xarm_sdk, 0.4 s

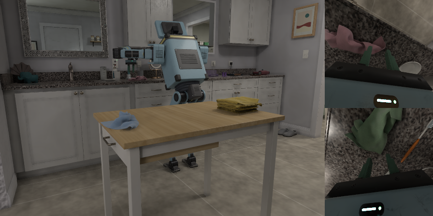R 586 -336 991, -1 0 -100, 69 72 0, 40. L 449 346 982, 0 0 -100, -22 98 0, 38. Base. Camera -1817 1126 1017, 88 -44 -18, -45 -89 -1
right.set_servo_cartesian([586.2, -336.2, 990.8, -179.8, -0.2, 136.1])
right.set_gripper_position(308)
left.set_servo_cartesian([448.6, 346.4, 982.2, -179.8, -0.1, -167.3])
left.set_gripper_position(294)
base.move(0.0, 0.0, 0.0)

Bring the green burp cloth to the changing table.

right.set_servo_cartesian([593.7, -339.9, 986.4, -179.9, 0.0, 133.7])
right.set_gripper_position(331)
left.set_servo_cartesian([448.6, 351.0, 977.0, -180.2, 0.2, -166.5])
base.move(-0.1, 0.0, 0.0)
